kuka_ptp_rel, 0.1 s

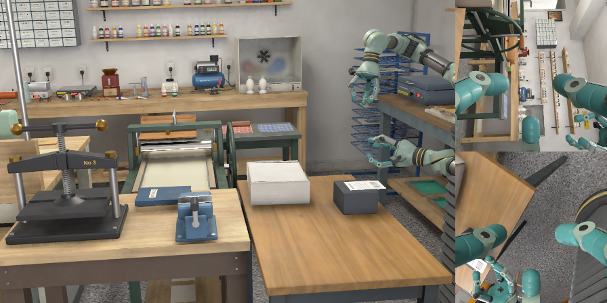R joints 135 57 -117 106 -91 89 19, 484 -276 277, 25 25 -93, -97 4 -25, 50, tips 0 -33 147, 29 16 147, -28 16 147. L joints 63 39 -91 124 -22 -47 -41, 528 -17 156, 70 -71 4, 33 37 87, 45, tips 0 31 147, 27 -15 146, -26 -15 147. Torso joints 342. Base. Camera 1132 1608 622, -6 -96 -27, -100 7 -3

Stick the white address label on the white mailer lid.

R: GRIP(50.1)
L: PTP_REL {A1 -2.25, A2 -0.26, A3 0.82, A4 0.94, A5 1.02, A6 -5.66, A7 -1.94}
L: GRIP(45.7)
